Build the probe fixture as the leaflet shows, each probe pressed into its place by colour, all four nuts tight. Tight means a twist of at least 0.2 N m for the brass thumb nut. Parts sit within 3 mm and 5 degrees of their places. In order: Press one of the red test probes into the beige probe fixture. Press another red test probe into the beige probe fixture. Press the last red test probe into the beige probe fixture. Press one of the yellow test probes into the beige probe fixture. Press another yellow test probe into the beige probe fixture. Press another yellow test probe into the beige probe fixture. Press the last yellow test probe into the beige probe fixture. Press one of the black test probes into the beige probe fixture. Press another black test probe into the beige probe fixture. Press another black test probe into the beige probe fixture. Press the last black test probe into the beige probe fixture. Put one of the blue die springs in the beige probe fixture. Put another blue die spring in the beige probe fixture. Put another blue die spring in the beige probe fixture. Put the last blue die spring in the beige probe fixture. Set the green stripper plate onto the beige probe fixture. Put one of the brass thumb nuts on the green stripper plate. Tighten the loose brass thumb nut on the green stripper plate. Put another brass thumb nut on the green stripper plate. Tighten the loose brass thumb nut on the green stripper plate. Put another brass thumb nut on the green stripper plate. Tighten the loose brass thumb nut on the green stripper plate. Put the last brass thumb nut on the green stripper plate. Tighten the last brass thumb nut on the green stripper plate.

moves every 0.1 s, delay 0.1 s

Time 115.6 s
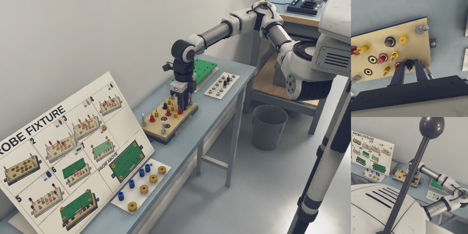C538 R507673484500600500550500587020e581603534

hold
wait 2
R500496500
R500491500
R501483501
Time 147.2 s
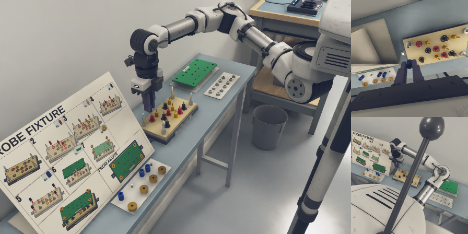C538 R476652456500600500550500587015e545598515

R486510511
R490508504
R495505501
hold
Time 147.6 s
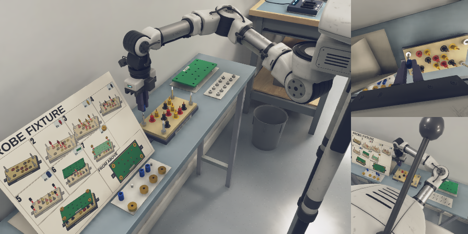C538 R471655459500600500550500587015e543600514

R500500500
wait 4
R499501499
R499502497
R499505498
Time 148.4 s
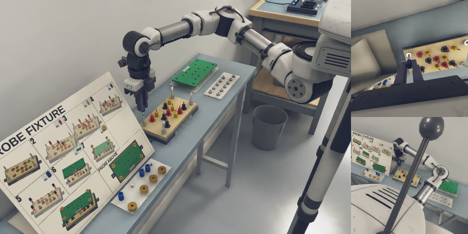C538 R471656459499600500550500587015e543600514

R499507499
R500507500
R500505499
R500503500
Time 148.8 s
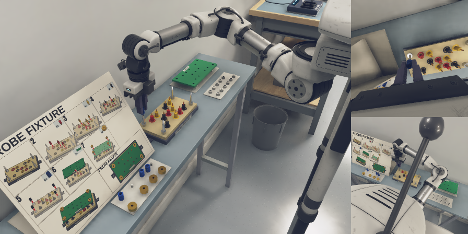C538 R471658458499600500550500587015e543602514

hold
hold
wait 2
R500501501
R500502501
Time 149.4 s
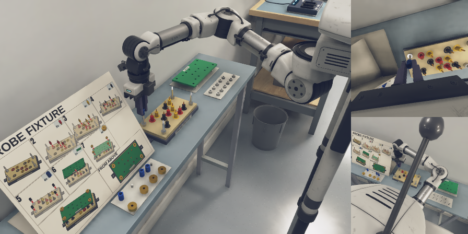C538 R471659459499600500550500587015e543602514

R501503501
R501504501
R500505501
R500504500
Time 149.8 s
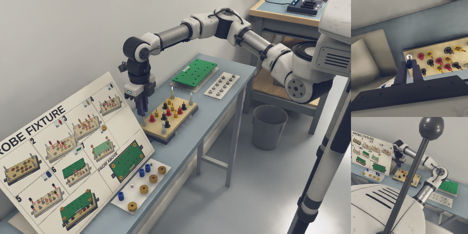C538 R471660459499600500550500587015e543603514

R500503500
R500501500
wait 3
R499501500
R499502500
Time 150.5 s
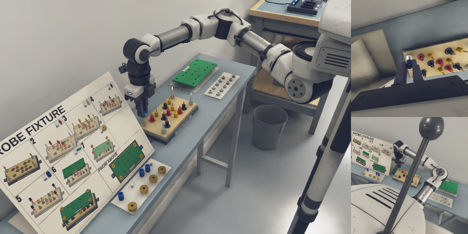C538 R471661459499600500550500587015e543603514

R500505499
R500507499
R500510499
R500512500
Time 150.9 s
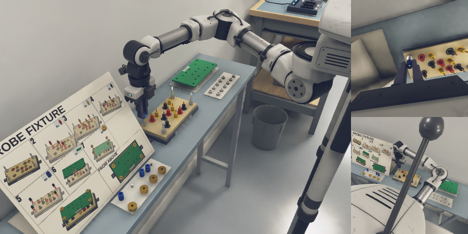C538 R471663459499600500550500587015e542604514

R500512500
R500510500
R500506500
R500504501
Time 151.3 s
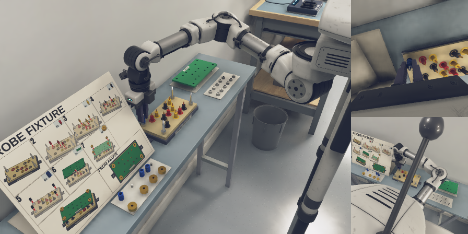C538 R471668459499600500550500587015e542606515

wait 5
R500500500500500500515
R500500500500500500509
hold
hold
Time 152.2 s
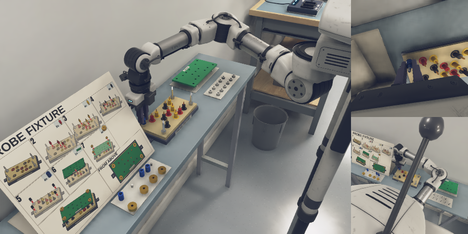C538 R471668459499600500550500587015e542606515

hold
hold
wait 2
R500496500
R500491500
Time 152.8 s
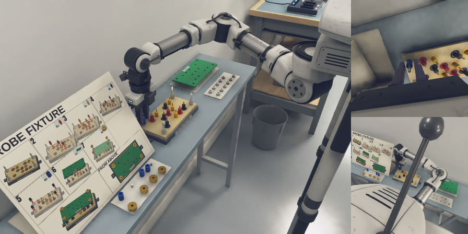C538 R471668459499600500550500587024e542606515

R499484499
R500479498
R506475492
R515475485
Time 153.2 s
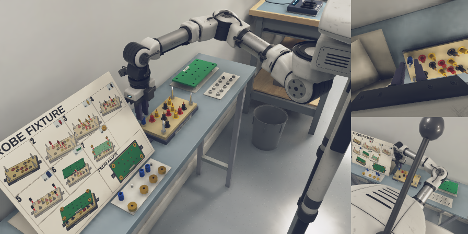C538 R471661458499600500550500587024e543602514

R525484473
R529495463500500500506e499488494
R521501454
R509501448
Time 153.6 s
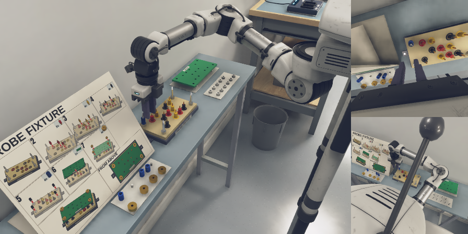C538 R481656446499600500550500587024e542597511

R494501447
R484502449
R479503451
R479503450
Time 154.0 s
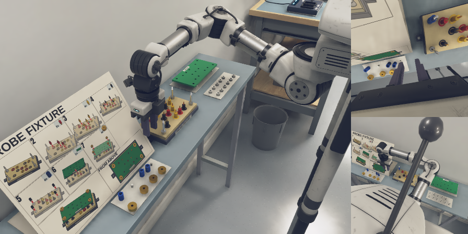C538 R478656425499600500550500587030e529597497

R480502451
R480501451
R479502452
R478505452
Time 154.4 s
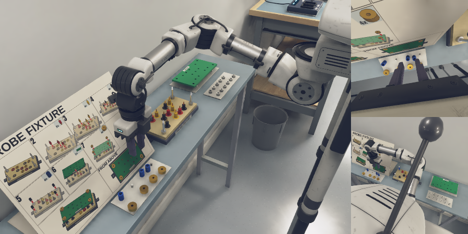C538 R470657405500600500550500587030e518599478

R479510454
R481517458
R487527470
R493536483
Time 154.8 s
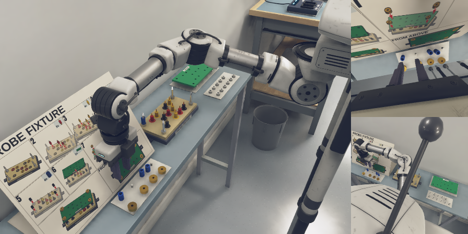C538 R462662387500600500550500587030e512605460

R497535494
R500528499
R500519500
R500512499
